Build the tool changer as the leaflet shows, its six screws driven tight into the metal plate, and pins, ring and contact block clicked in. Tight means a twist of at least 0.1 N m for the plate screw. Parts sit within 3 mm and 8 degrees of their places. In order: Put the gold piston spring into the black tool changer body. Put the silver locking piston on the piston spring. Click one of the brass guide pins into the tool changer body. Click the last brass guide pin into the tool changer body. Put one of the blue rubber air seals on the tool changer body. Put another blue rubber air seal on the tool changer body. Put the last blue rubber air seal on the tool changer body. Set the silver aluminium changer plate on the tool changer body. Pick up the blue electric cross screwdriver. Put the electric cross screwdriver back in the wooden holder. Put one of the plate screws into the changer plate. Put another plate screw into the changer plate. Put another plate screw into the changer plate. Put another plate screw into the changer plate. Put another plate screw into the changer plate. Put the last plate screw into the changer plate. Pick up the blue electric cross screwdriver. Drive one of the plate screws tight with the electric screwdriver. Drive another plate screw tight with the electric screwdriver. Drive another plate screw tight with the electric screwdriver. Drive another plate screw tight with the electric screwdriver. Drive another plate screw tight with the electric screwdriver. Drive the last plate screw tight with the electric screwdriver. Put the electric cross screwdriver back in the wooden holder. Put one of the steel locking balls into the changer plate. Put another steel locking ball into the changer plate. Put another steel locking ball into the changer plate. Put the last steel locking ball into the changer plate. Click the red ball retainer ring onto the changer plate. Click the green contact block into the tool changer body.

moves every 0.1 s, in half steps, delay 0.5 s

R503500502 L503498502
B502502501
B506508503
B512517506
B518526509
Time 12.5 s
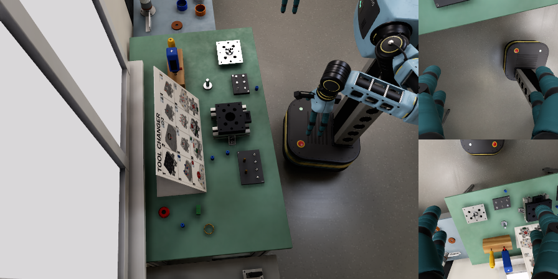C566 R561700471501600498487498401112t519434631i519566631m481566631r481434631e594682532 L583744377496600500514501599112t519566631i519434631m481434631r481566631e655695351

L496504492 B524533512
B529539515
B533545517
R502498501 B536550518
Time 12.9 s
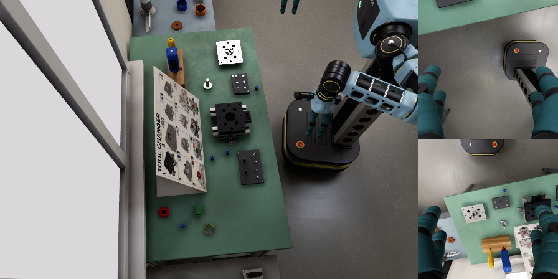C566 R559700468500600497488497401112t519434631i519566631m481566631r481434631e590682528 L581743375496600500514501599112t519566631i519434631m481434631r481566631e653695348

B538553519
B539555521
B539556521
B539555520
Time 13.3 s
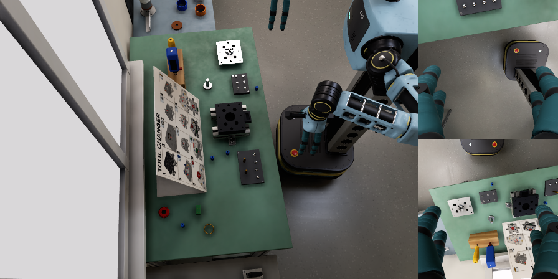C566 R545700447501600498492498400112t519434631i519566631m481566631r481434631e574682509 L571744355496600500509501600112t519566631i519434631m481434631r481566631e644695332

B537552519
B535549518
B531544516
B527538514
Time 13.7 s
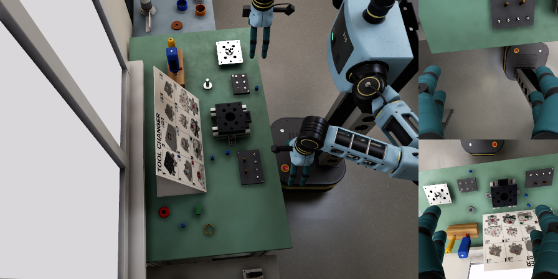C566 R528700418501600498498498400112t519434631i519566631m481566631r481434631e554682482 L560744327496600500503500600112t519566631i519434631m481434631r481566631e634695309

B522531512
B517523509
B511515505
hold
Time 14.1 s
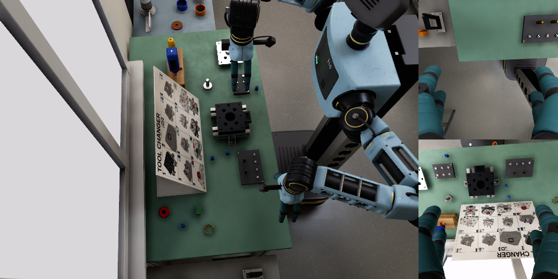C566 R514700390501600498503498400112t519434631i519566631m481566631r481434631e536682457 L551744302497600500498500600112t519566631i519434631m481434631r481566631e626695288

hold
hold
hold
hold
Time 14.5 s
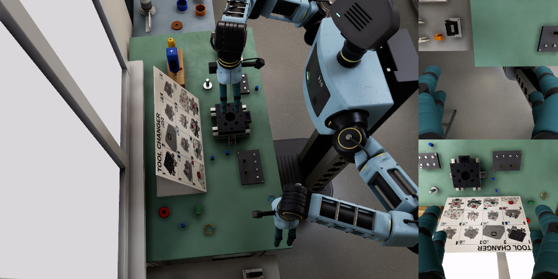C566 R508700376501600498506498400112t519434631i519566631m481566631r481434631e528682444 L547744289497600500495500600112t519566631i519434631m481434631r481566631e623695278

hold
hold
hold
hold
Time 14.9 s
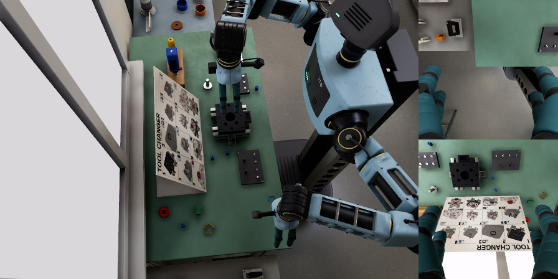C566 R508700378501600498506497400112t519434631i519566631m481566631r481434631e528682443 L547743290496600499495501600112t519566631i519434631m481434631r481566631e623695277

hold
hold
hold
hold
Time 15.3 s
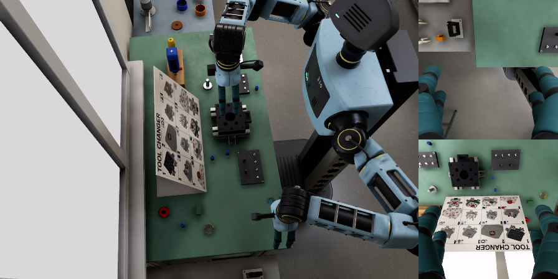C566 R508700377501600498506498400112t519434631i519566631m481566631r481434631e528682443 L547744289497600500495500600112t519566631i519434631m481434631r481566631e622695277

hold
hold
hold
hold
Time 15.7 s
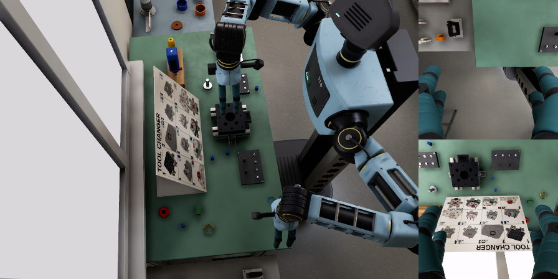C566 R508700377501600498506498400112t519434631i519566631m481566631r481434631e528682443 L547744289496600499495500600112t519566631i519434631m481434631r481566631e622695277

hold
L493504502t500489500i500511500m500511500r500489500
L485508504500502500500t500488500i500512500m500512500r500488500
L468522503500504500500t500489500i500511500m500511500r500489500
L451534506500508500500t500489499i500511499m500511499r500489499
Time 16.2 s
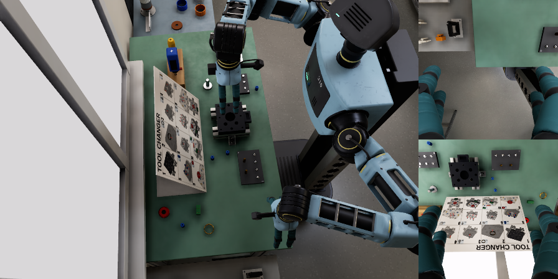C566 R508700377501600498506498400112t519434631i519566631m481566631r481434631e528682443 L547744289496600499495500600112t519566631i519434631m481434631r481566631e622695277

L434546508500510500500t500489499i500511500m500511500r500489500
L424556511499510502500t500489494i500511496m500511496r500489496
L418562513499512502500t500486486i500512489m500512489r500488489
L416566512499512502500t500484483i500515484m500515484r500485484
L416568512499512502500t500491494i500511495m500511495r500489495
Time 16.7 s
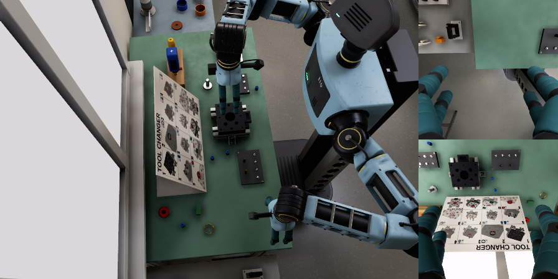C566 R508700377501600498506498400112t519434631i519566631m481566631r481434631e528682443 L543746289497600500497500600092t519554631i519445631m481445631r481555631e617698275

L417570511498512503500t500493498i500517495m500517495r500483495
L420568510498512503500t500498497i500505494m500505494r500495494
L420564507498512503500t500498495i500500494m500500494r500500494
L418566509498514503500i500498494m500498494r500502494
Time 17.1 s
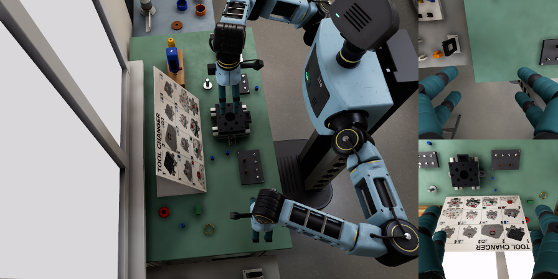C566 R508700377501600498506498400112t519434631i519566631m481566631r481434631e528682443 L529756291497600500503500600062t519537622i519459626m481459626r481541626e601708270

L418570509499514502500t500496498i500503498m500503498r500497498
L426578509498512503500t500489494i500515493m500515493r500485493
L434586508498510503500t500501500i500500499m500500499r500500499
L454588505t500504501
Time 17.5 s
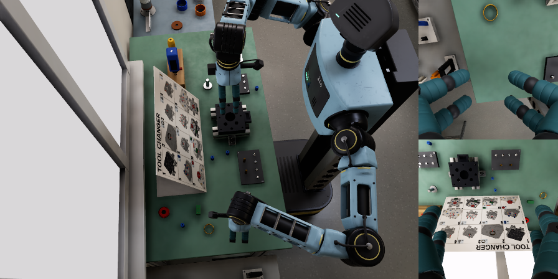C566 R508700377501600498506498400112t519434631i519566631m481566631r481434631e528682443 L513770292497600500511500599040t519528614i519472616m481472616r481528616e586722272

L472586504
L489576504
L498562503
L502544504r500501500
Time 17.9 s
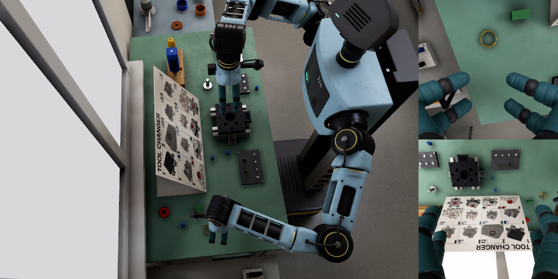C566 R508700377501600498506498400112t519434631i519566631m481566631r481434631e528682443 L500781293498600501518500598028t519522610i519478612m481478612r481522612e574732277

L502526504
L502512501
L502504501
hold
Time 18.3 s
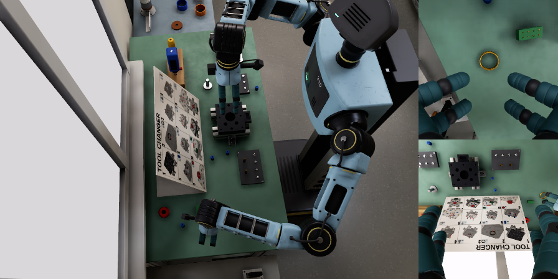C566 R508700377501600498506498400112t519434631i519566631m481566631r481434631e528682443 L495796294497600500519500598040t519528613i519472613m481472613r481528613e571737280

hold
hold
hold
hold
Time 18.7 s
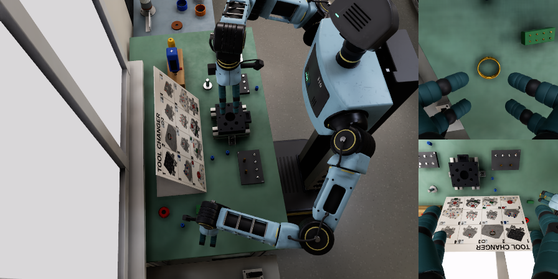C566 R508700377501600498506498400112t519434631i519566631m481566631r481434631e528682443 L495801294496600500519501598040t519528613i519472613m481472613r481528613e571738281

L504496505
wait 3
L499506502
L493514502
L490526503
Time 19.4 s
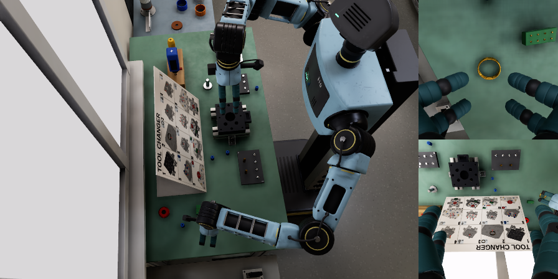C566 R508700377501600498506498400112t519434631i519566631m481566631r481434631e528682443 L495801294496600500520501598040t519528613i519472613m481472613r481528613e571738281

L489534504500502500500
L494540505
L498540506
L502534504502500501500
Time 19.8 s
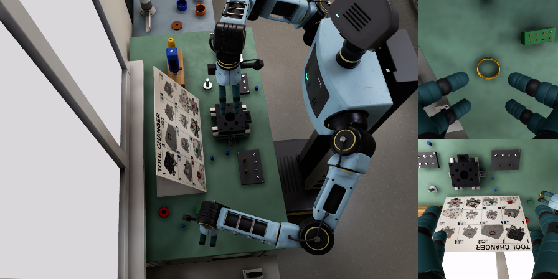C566 R508700377501600498506498400112t519434631i519566631m481566631r481434631e528682443 L495802294496600500519501598040t519528613i519472613m481472613r481529613e571739281

L502526501
hold
hold
L503500502
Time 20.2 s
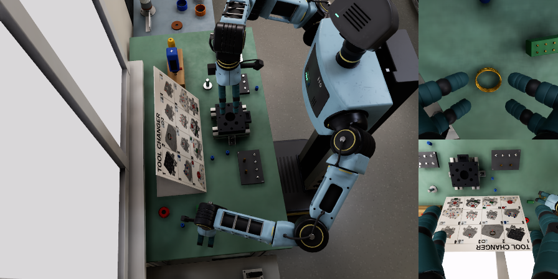C566 R508700377501600498506498400112t519434631i519566631m481566631r481434631e528682443 L493809295497600500520500598040t519528613i519472613m481472613r481529613e569741283

hold
hold
hold
hold
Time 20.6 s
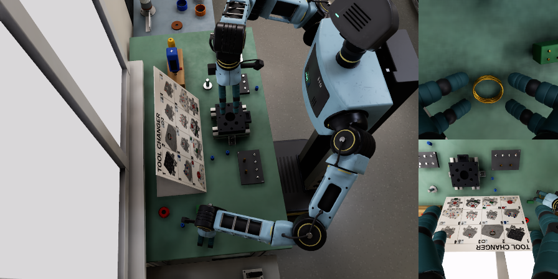C566 R508700377501600498506498400112t519434631i519566631m481566631r481434631e528682443 L493812295496600501520500598040t519528613i519472613m481472613r481529613e568743284

L502500501
hold
L500502503
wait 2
L503500502
hold
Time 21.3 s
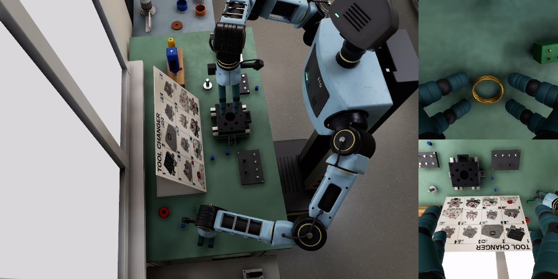C566 R508700377501600498506498400112t519434631i519566631m481566631r481434631e528682443 L493812295496600501520500598040t519528613i519472613m481472613r481529613e569743284

hold
L502498501
hold
hold
hold
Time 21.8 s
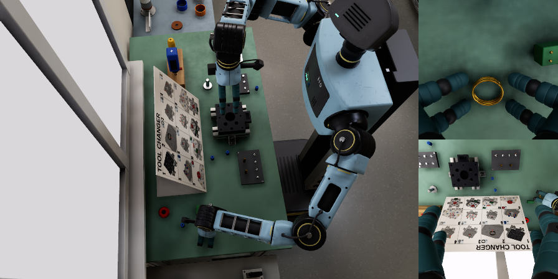C566 R508700377501600498506498400112t519434631i519566631m481566631r481434631e528682443 L493813295496600501520500598040t519528613i519472613m481472613r481529613e568743284

L504500501
hold
L504502501
hold
L504500501
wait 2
L502500501m500499500
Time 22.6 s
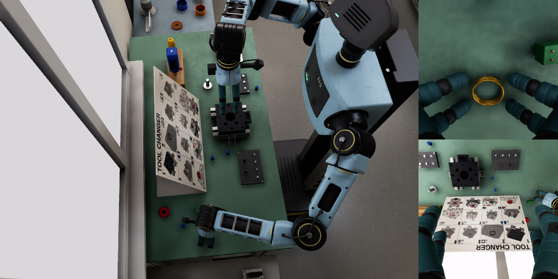C566 R508700377501600498506498400112t519434631i519566631m481566631r481434631e528682443 L493813294496600501520500598040t519528613i519472613m481472613r481529613e569743284

Li500499500
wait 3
Lt500498497i500503497m500503497r500497497
hold
Lt500497497
Lt500496498i500503498m500503498r500497498
L503498502t500496499i500504499m500504499r500496499
Lt500495500i500504500m500505500
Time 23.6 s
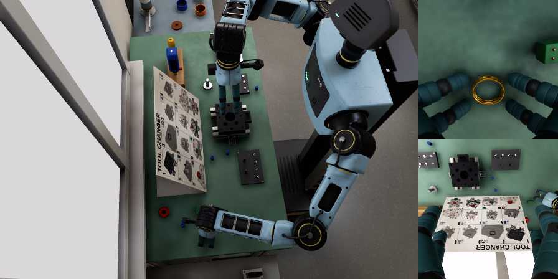C566 R508700377501600498506498400112t519434631i519566631m481566631r481434631e528682443 L494813294496600501520500598039t519528612i519472612m481472612r481528612e569743284

Lt500495500i500505500m500505500r500495500
Lt500495500i500505500m500505500r500495500
Lt500495500i500505500m500505500r500495500
Lt500495500i500505500m500505500r500495500
Lt500495500i500505500m500505500r500495500
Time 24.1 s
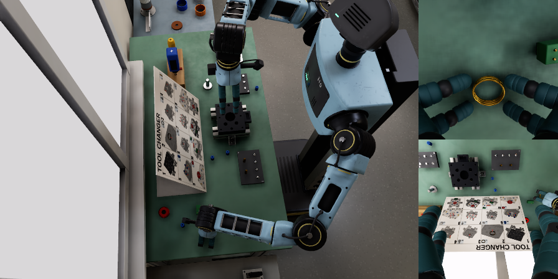C566 R508700377501600498506498400112t519434631i519566631m481566631r481434631e528682443 L494813294496600501520500598030t519522609i519477609m481477609r481524609e569743284

Lt500499500i500505500m500503500r500495500
L502500501i500501499m500501499r500499499
Lt500498499i500503498m500503498r500497498
Lt500497498i500503497m500504497r500496497
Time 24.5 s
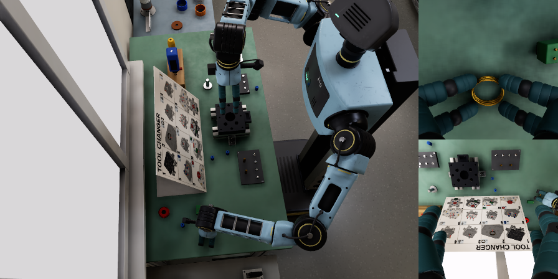C566 R508700377501600498506498400112t519434631i519566631m481566631r481434631e528682443 L494813294496600501520500598018t519517609i519482609m481482609r481518609e569743284

Li500502498m500503498r500497498
Lt500499499
Lr500499499
Lt500499499i500502499r500498499
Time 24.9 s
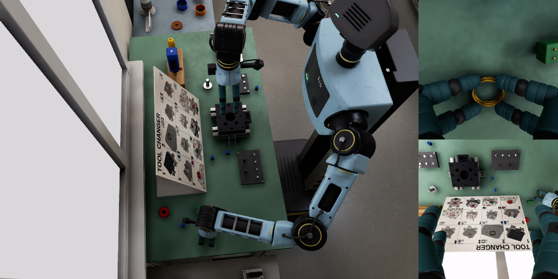C566 R508700377501600498506498400112t519434631i519566631m481566631r481434631e528682443 L494813294496600501520500598014t519515609i519485609m481484609r481516609e569743284

Lt500498499
hold
Lt500499500
L502502501
hold
L502500504t500498499i500503499m500503499
hold
hold
L502500501
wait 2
L503496502
L504492501
L503486502
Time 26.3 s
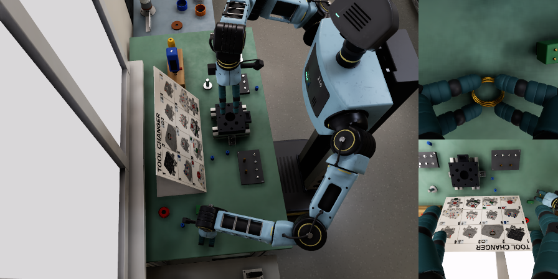C566 R508700377501600498506498400112t519434631i519566631m481566631r481434631e528682443 L494813294496600501520500598012t519514608i519485608m481485608r481515608e569743284

L502482501
L502484501
hold
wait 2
L502492504
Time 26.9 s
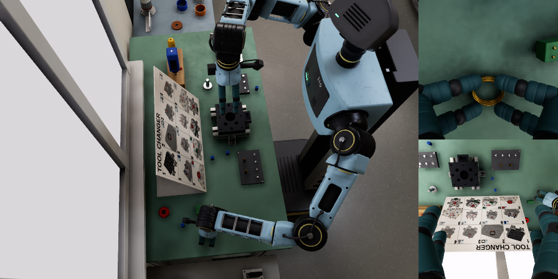C566 R508700377501600498506498400112t519434631i519566631m481566631r481434631e528682443 L494812294496600501520500598011t519514608i519486608m481486609r481515608e569742284

L505486506
L508474506
L511462508r500498499
L514446508
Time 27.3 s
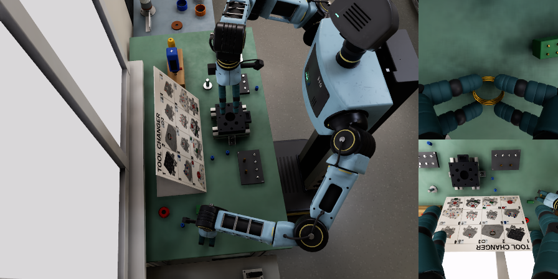C566 R508700377501600498506498400112t519434631i519566631m481566631r481434631e528682443 L494811294496600501520500598011t519513608i519486608m481486609r481514608e569742283

L517432508
L522420517m500502498
L527414530i500501500
L531420556
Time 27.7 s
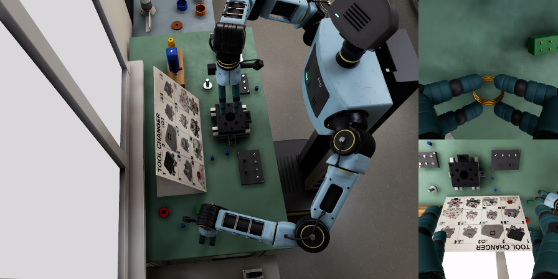C566 R508700377501600498506498400112t519434631i519566631m481566631r481434631e528682443 L495807295496600501520500598010t519513608i519487608m481486609r481514608e570741282

L533438580
L528462596i500501499
L525480604
L523494607
